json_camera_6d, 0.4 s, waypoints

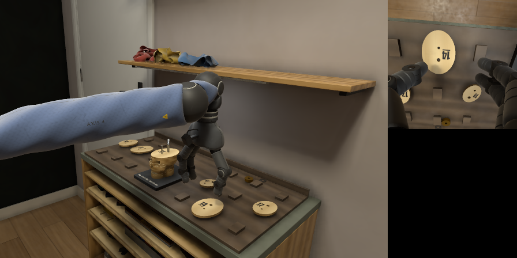R 26 146 768, -4 95 30, -71 -23 66, 85, tips 0 -54 177, 15 53 178, -15 53 178. Base. Camera 441, 4 -96 -28
{"arm": {"position": [0.026, 0.146, 0.768], "rotation": [-0.700, 0.187, -0.689, -0.713, -0.231, 0.662], "gripper": 0.085, "thumb": [0.000, -0.054, 0.177], "index": [0.015, 0.053, 0.178], "middle": [-0.015, 0.053, 0.178]}, "base": [0.000, 0.000, 0.000]}

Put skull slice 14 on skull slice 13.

{"arm": {"position": [0.043, 0.191, 0.752], "rotation": [-0.700, 0.187, -0.689, -0.714, -0.223, 0.664], "gripper": 0.086, "thumb": [0.000, -0.055, 0.177], "index": [0.015, 0.053, 0.178], "middle": [-0.015, 0.053, 0.178]}, "base": [0.000, 0.000, 0.000]}
